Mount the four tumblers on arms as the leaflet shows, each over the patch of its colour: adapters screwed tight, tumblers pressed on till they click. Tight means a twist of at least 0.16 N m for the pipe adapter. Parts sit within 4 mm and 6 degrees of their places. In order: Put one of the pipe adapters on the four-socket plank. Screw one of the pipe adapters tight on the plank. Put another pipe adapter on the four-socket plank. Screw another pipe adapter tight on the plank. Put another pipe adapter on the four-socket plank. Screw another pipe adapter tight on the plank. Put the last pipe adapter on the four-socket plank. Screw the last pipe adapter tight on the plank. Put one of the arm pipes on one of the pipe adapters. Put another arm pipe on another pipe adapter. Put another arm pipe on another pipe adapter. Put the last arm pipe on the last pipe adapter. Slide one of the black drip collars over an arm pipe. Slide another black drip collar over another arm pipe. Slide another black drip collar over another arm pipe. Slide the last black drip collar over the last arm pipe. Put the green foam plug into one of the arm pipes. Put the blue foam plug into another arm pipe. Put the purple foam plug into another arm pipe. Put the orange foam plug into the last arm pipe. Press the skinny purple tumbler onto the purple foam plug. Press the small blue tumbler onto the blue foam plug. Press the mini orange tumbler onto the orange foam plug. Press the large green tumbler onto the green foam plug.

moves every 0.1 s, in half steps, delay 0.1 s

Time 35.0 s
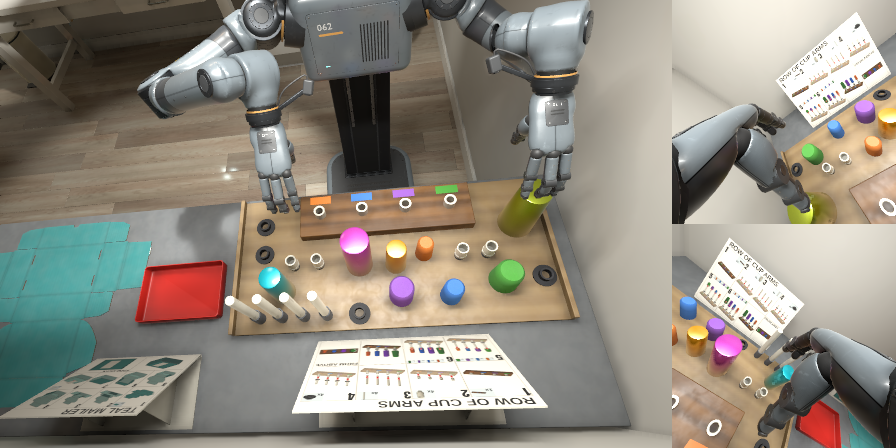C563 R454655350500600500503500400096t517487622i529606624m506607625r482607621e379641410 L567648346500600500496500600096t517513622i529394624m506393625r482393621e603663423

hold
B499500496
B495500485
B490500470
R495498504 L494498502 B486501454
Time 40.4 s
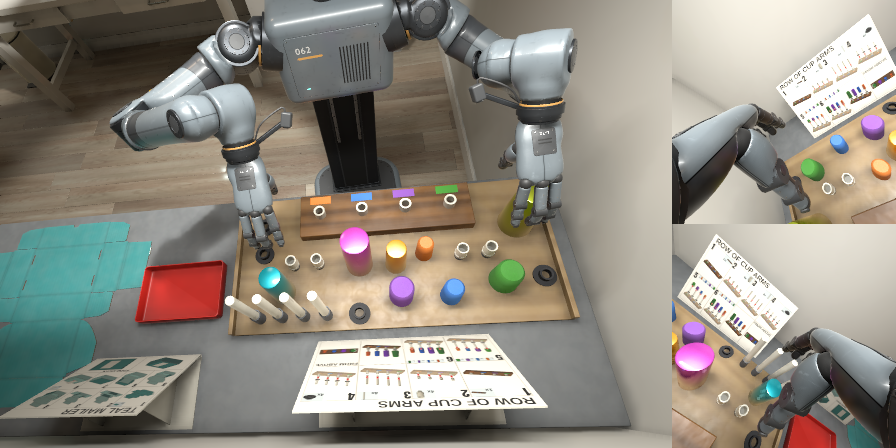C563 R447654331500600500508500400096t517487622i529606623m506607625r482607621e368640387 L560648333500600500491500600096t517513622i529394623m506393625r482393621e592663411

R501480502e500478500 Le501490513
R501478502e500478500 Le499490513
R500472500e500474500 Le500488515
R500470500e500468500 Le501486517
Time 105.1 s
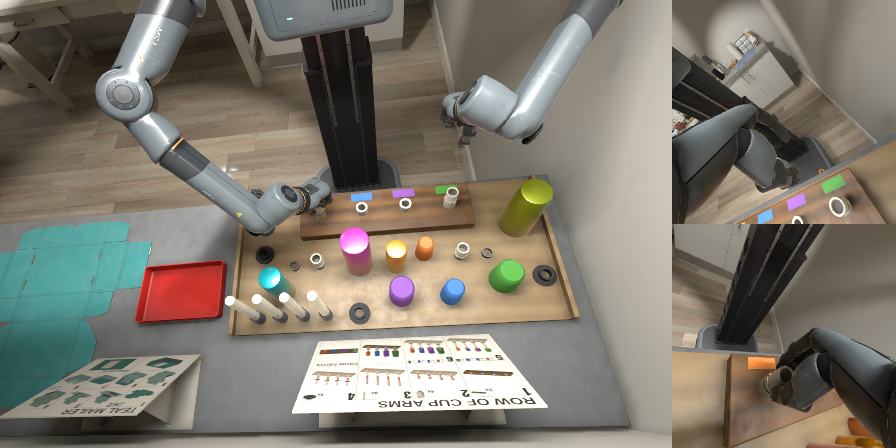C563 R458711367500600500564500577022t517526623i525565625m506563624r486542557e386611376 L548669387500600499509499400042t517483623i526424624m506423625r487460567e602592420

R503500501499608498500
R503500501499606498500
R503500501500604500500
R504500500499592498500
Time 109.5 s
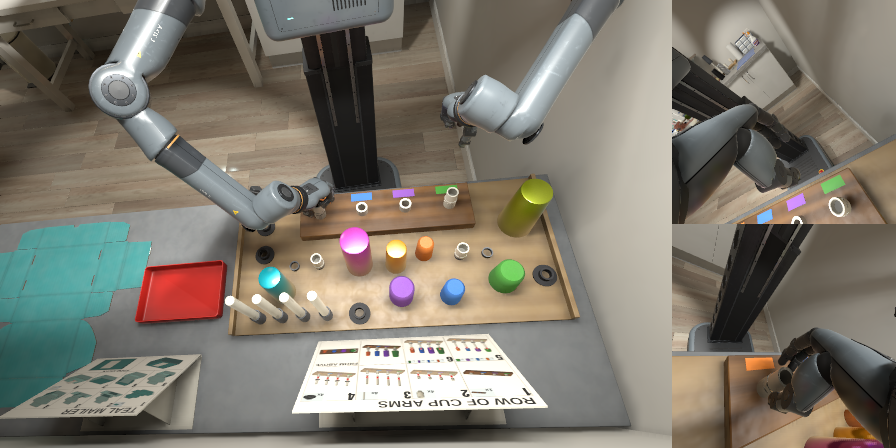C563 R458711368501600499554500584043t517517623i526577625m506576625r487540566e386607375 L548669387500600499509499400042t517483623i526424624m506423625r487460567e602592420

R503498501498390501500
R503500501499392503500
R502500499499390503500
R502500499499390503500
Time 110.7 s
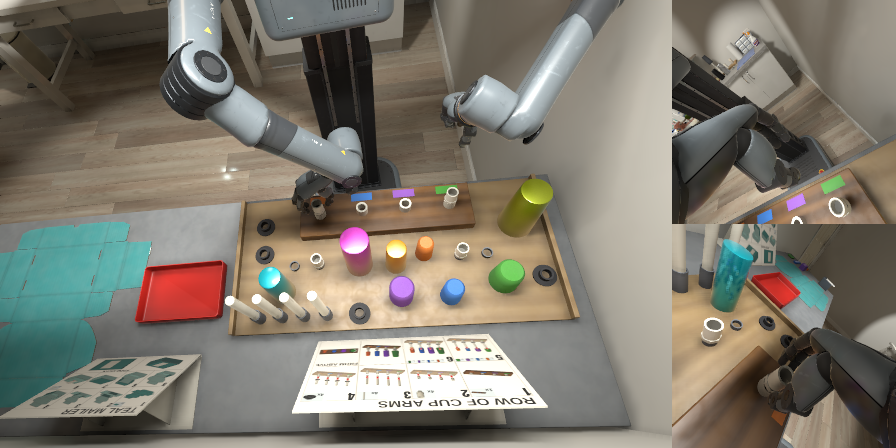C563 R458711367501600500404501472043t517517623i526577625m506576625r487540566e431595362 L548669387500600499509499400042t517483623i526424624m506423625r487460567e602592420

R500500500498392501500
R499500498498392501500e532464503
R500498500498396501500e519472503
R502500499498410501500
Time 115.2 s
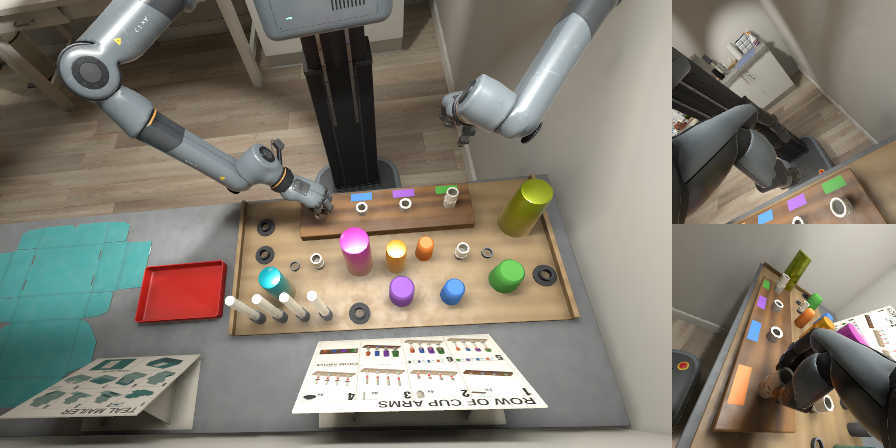C563 R458711367501600500592499462021t515525623i525563624m506562624r486543557e377597379 L547669387500600499509499400042t517483623i526424624m506423625r487460567e602592420

R501502502497578503500e486552523
R501502502499570503500t505523494i499492498m500495498
R501504502498556501500t506524493i499492497m500494498
R501504502498536501500
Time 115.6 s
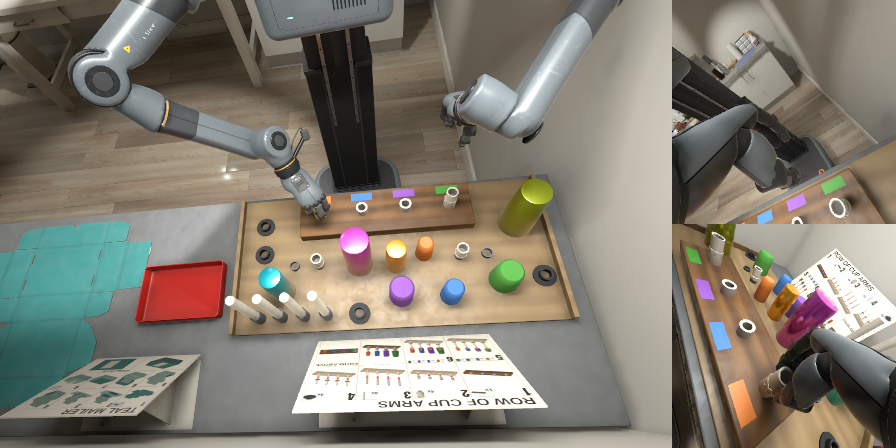C563 R458711367500600500556500417021t515525623i525564625m506562624r486543557e377603381 L548669387500600499509499400042t517483623i526424624m506423625r487460567e602592420

Rt506522494
hold
hold
R501502502500510500500t507525492i499489496m500491496
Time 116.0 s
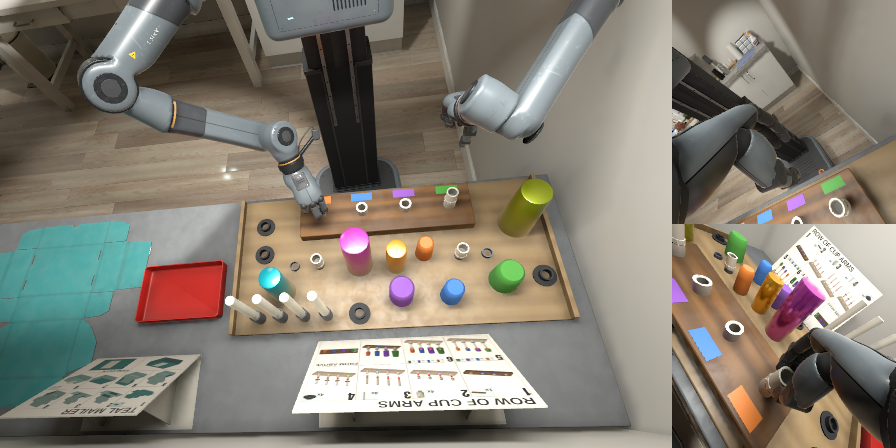C563 R458711367500600500542500409021t514526623i525564624m506563625r486543557e377607382 L548669387500600499509499400042t517483623i526424624m506423625r487460567e602592420

R501502502500522500500t507527491i499488496m500490495
R501504502501526502500i499487496
R501502502501528502500m500489496
R499502503500528500500t508526491
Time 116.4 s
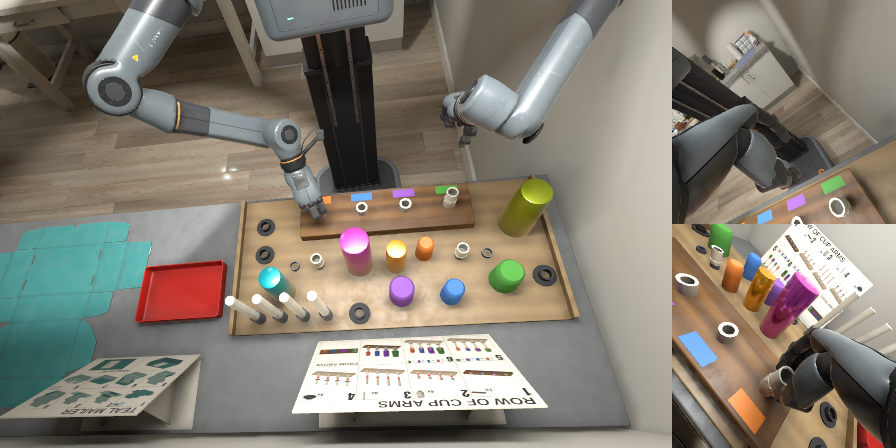C563 R458711367500600500530500405021t514527623i525564624m506563624r486543557e378610382 L548669387500600499509499400042t517483623i526424624m506423625r487460567e602592420

R499504503498526501500t509526491
R499502503498516501500
R500500500500500500500
hold
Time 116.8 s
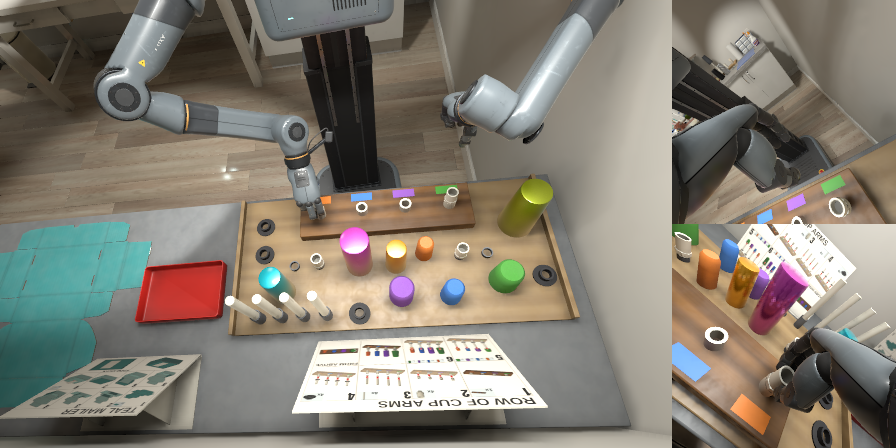C563 R458711367500600499513499401021t514527623i525565624m506564625r486543557e379614383 L548669387500600499509499400042t517483623i526424624m506423625r487460567e602592420

hold
Rt510526491
hold
Rt509525492
R500500500t505512497i499494498m500495498
R500498500t499500500i500501500m500500501
Rt500499500m500501500
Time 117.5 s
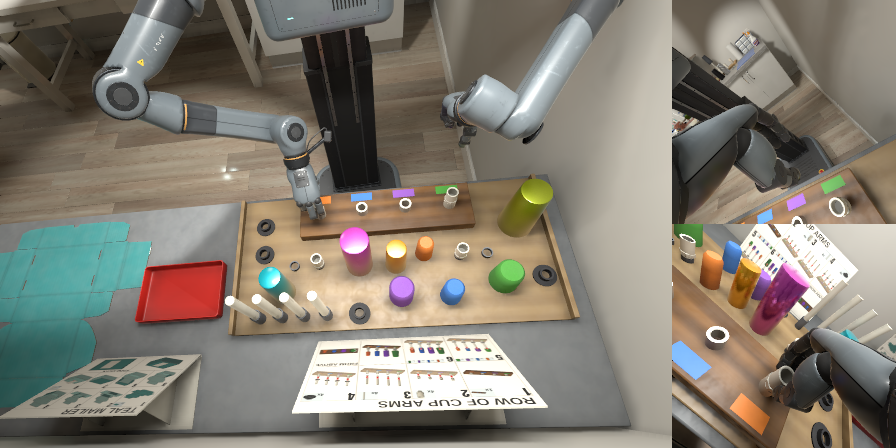C563 R458711367500600499516499401023t514526623i525566625m506564625r486543557e378613383 L548669387500600499509499400042t517483623i526424624m506423625r487460567e602592420

Rt500499500i500501500m500501500
Rt501499500i500502500m500502499
Rt501497500i500503500m500503500
R500488500t502492500i501509500m500510500r500498504
R500470500t502489500i501512500m500513500r500499505
R499448494t502492500r500499505
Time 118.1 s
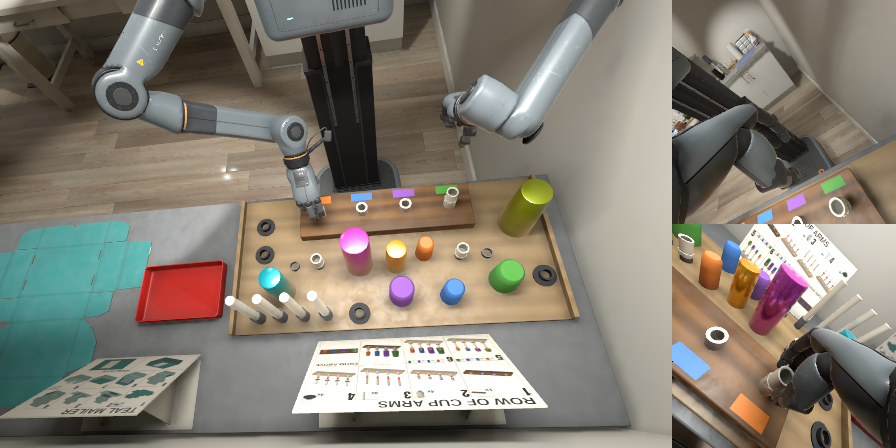C563 R457710367500600500515500401033t515521623i526571625m506570625r486543557e378613383 L548669387500600499509499400042t517483623i526424624m506423625r487460567e602592420

R499432483500502500500r500499505e485454496
R500438454r500499505e491448489
R497458418500504500500r500499504e498452486
R497480392500506500500e510468483
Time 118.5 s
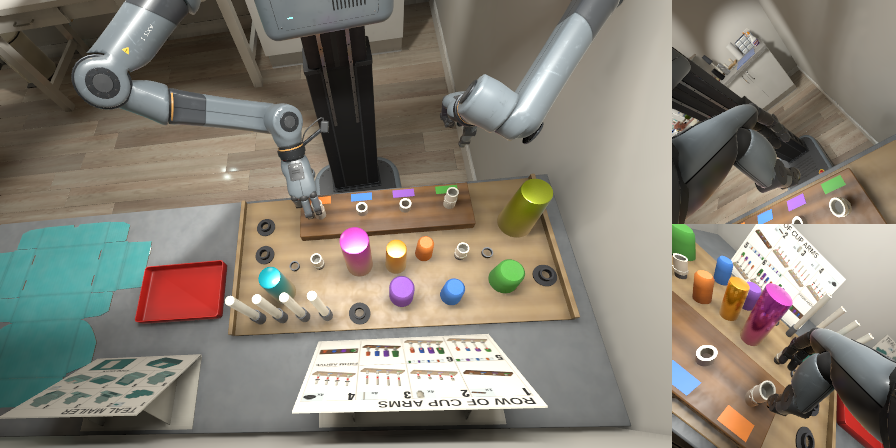C563 R457698363500600499514499401050t517514623i527580625m506580625r487541565e375604382 L548669387500600499509499400042t517483623i526424624m506423625r487460567e602592420

R496498386500506500500e517478479
R497518397500504500500
R497536414500504500500
R499552442500504500500
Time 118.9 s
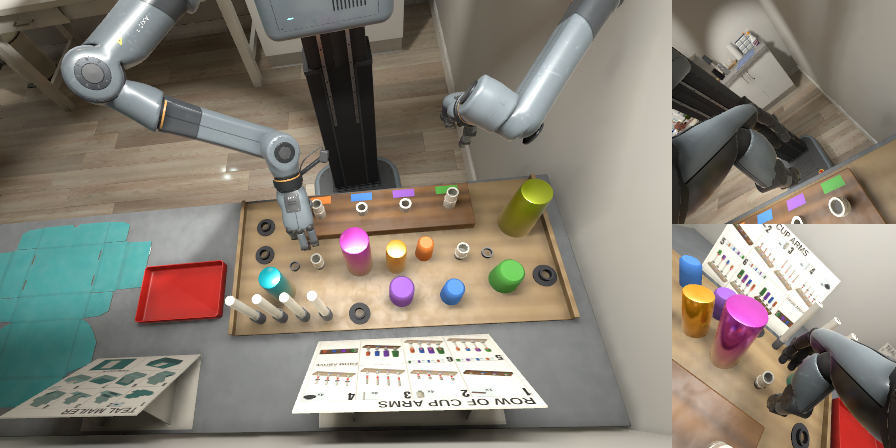C563 R457697340500600500510500401050t517513623i527580625m506580625r487540567e379600378 L548669387500600499509499400042t517483623i526424624m506423625r487460567e602592420

R499556468
R498552486e520532496
R498540496e514524498
R500524500e510514498
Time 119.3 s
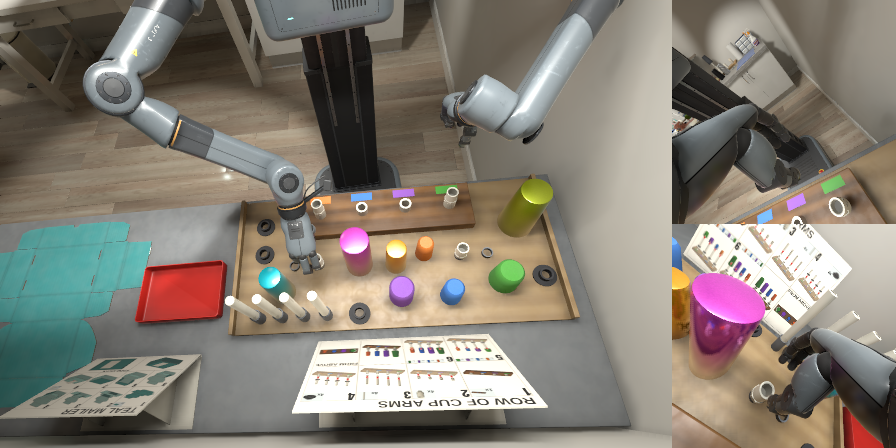C563 R456708331500600501509501400050t517513623i527580625m506580625r487540567e384606376 L548669387500600499509499400042t517483623i526424624m506423625r487460567e602592420

Re503508501
hold
R498500501500502500500
hold
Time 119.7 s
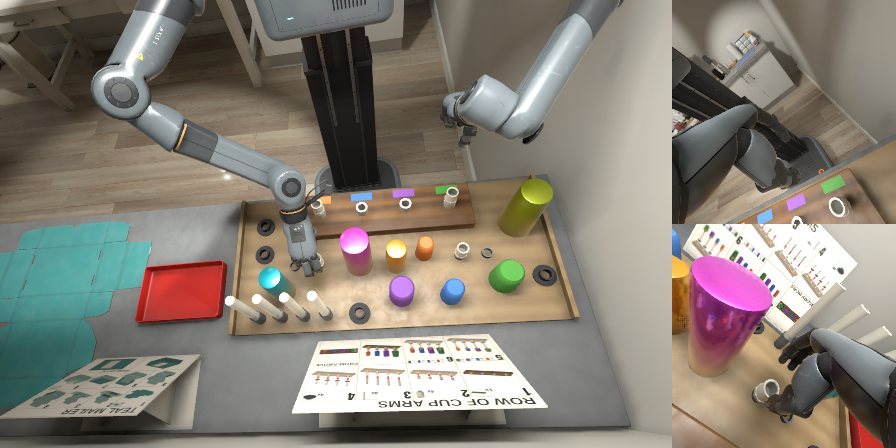C563 R456711331500600500509500400050t517513623i527580625m506580625r487540567e385608376 L548669387500600499509499400042t517483623i526424624m506423625r487460567e602592420

hold
R499510503
R497522508
R495534509
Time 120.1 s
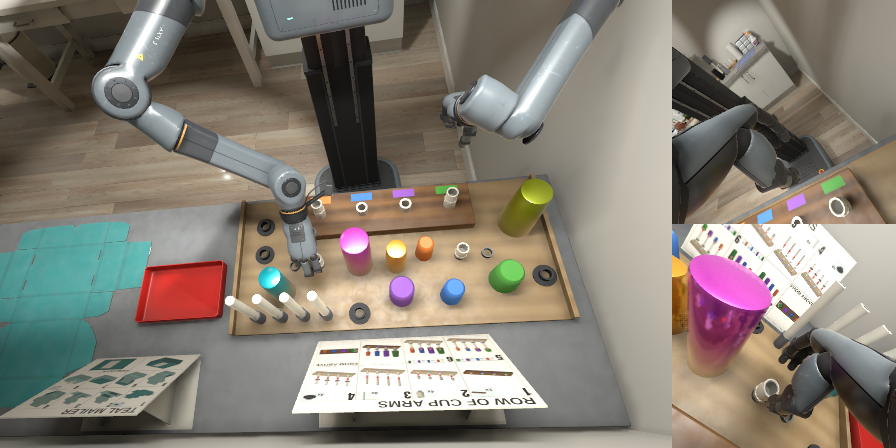C563 R456712331500600500508500400050t517513623i527580625m506580625r487540567e385609376 L548669387500600499509499400042t517483623i526424624m506423625r487460567e602592420

R498538505
R499536503e513522501
R500528500e511514500
R500516500e506510499
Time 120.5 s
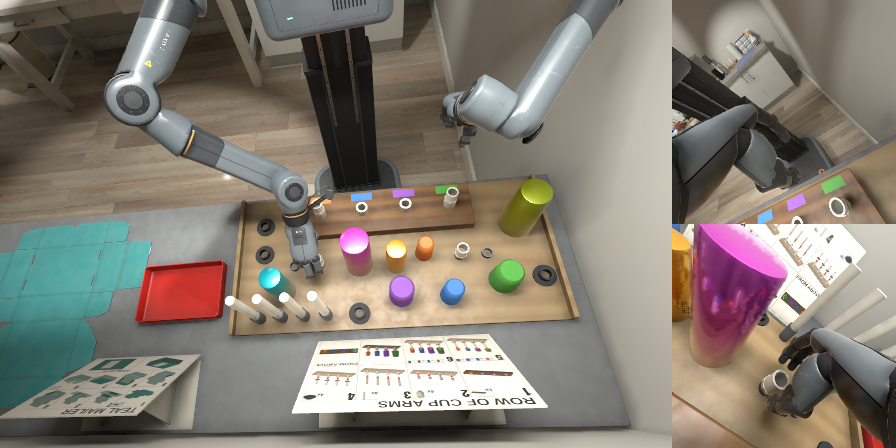C563 R455720332500600500508500400050t517513623i527580625m506580625r487540567e387614377 L548669387500600499509499400042t517483623i526424624m506423625r487460567e602592420

R500506500e501504502
hold
hold
Rt500501500i500499500m500499500
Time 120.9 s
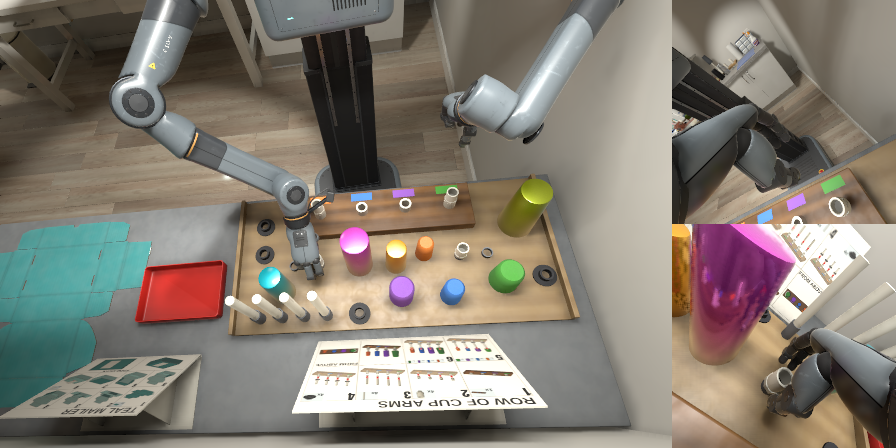C563 R455722332500600500508500400050t517513623i527580625m506580625r487540567e388615377 L548669387500600499509499400042t517483623i526424624m506423625r487460567e602592420

R501502502t500507500i499494500m500494500
Rt500512500i499488500m500488500
Rt500511500i499488500m500488500
R500500500t500510500i499488500m500487500
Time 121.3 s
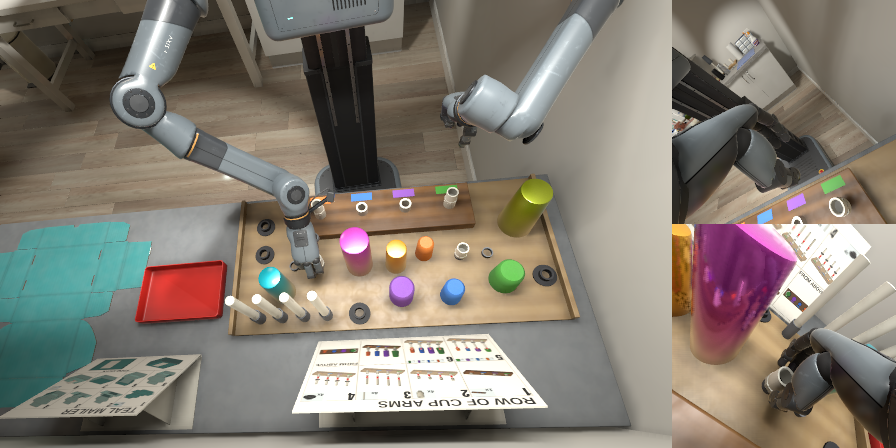C563 R456722332500600500508500400033t516522623i526571625m506571625r487540567e388616378 L548669387500600499509499400042t517483623i526424624m506423625r487460567e602592420

Rt500509500i499492500m500494500
Rt500497500i500499500
Rt501504499i500497499m500498499r500500499
Rt502511497i500494498m500495498r500500497
